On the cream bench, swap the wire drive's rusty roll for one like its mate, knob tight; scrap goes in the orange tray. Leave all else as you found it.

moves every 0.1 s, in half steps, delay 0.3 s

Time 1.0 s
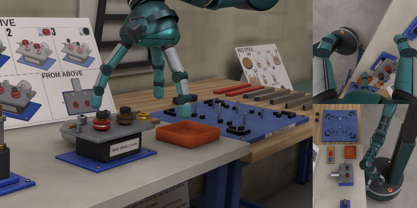C513 R498547464500600500429500570148t500416653i573542653m427542653e545497504

hold
R500498508500506500500t500506500i495497500m505497500
R500496518498516500500t500512500i490494500m510494500
R499492533498526500500i490494500m510494500
R497490544498534500500t500509500i491495500m509495500
R494488550498538500500t500506500i491495500m509495500
R494488552500538500500t500505500i491495500m509495500
R492488553502538500500t500505500i491495500m509495500
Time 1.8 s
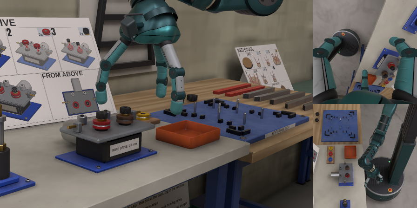C513 R497546469500600499439500579128t500427653i563536653m437536653e546500507

R492488553502540500500t500507500i491495500m509495500
R492492551502540500500t500508500i490495500m509495500
R492494551504540499500t500508500i490494500m510494500
R490498549504540497500t500508500i490494500m510494500
R492500549502540500500t500508500i490494500m510494500
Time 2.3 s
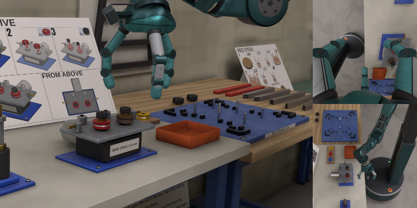C513 R496543482499600499470501595102t500437653i550529653m450529653e551505515

R491502547502538500500t500508500i490494500m510494500
R491504547500538500500t500508500i489494500m511494500
R489508547500540500500t500511500i489494500m511494500
R491512545500540502500t500512500i489494500m511494500
R490512543500538502500t500512500i495497500m505497500
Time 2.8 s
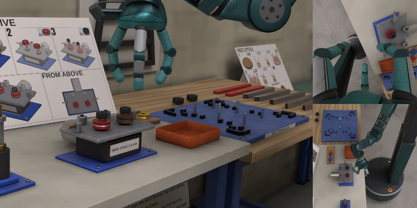C513 R493542495501600501504499600072t500449653i535520653m464521653e554508521

R489512543500538502500t500513499i495497499m505497499
R489514543500540502500i498499499m502499499
R490518543500540502500t500505498i490494497m510494497
R491520545500540502500t500502500i499499500m501499500
R491518545498538502500t500501500i498499500m502499500
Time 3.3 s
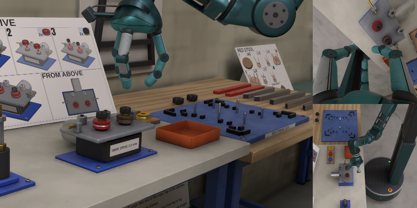C513 R491545506500600500539499592043t500467653i524514653m476514653e558511526

R492518542498538502500t500510498i491495496m509495496
R492518542500540502500t500501501i502501501m498501501
R492520542500540500500t500502499i499499499m502499499
R492520542500538500500t500498502i507504503m493504503
R492514538500532500500
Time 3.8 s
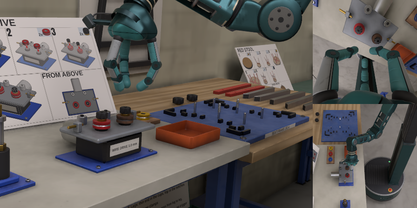C513 R488550517499600499568501573026t500475651i517510650m483510650e563513529

R494510530502526500500
R495504517502516500500i502501500m498501500
R499502506
R500500500500502500500
hold
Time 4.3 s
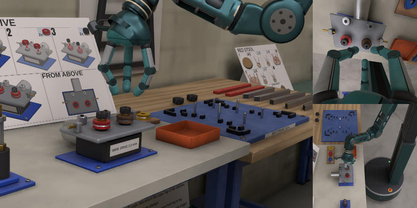C513 R487554527500600500586500551035t500474653i522513653m478513653e565514531

hold
R500504500500504500500
R500510502500512500500
R500518502500524500500
R500524502500532500500
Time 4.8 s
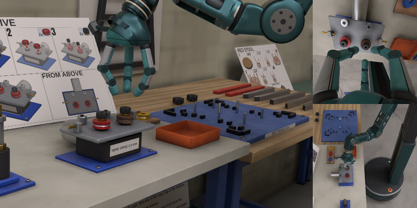C513 R486554527500600500587500549036t500474653i523513652m477513652e566514531

R500528500500534500500
R498528502500532500500
R500530502500524500500
R500530502500514500500t500501499
R500522500502506502500t500506499i496498500m504498500
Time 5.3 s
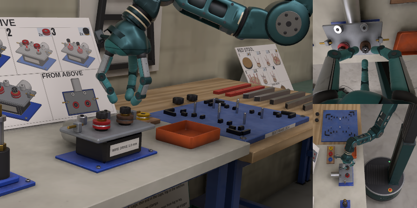C513 R486559527500600500596500527036t500474653i523513652m477513652e568515530

R500510500500504502500t500506500
R500502500500502500500i496498500m504498500
Rt500504500i496498500m504498500
Rt500505500i496498500m504498500
Rt500505500i496498500m504498500
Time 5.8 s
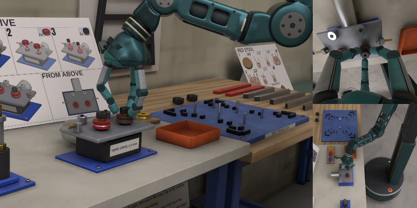C513 R486565528500600500599500517028t500479652i520512652m480512652e569516529

Rt500499500i496498500m504498500
R502500500500472500500t500499500i499500500m504498500
R504500499500426500500t500507497i493496497m506496497
R502500500500394500500t500516493i483490490m516491490
R498500500500382500500t500523488i474485483m524486483
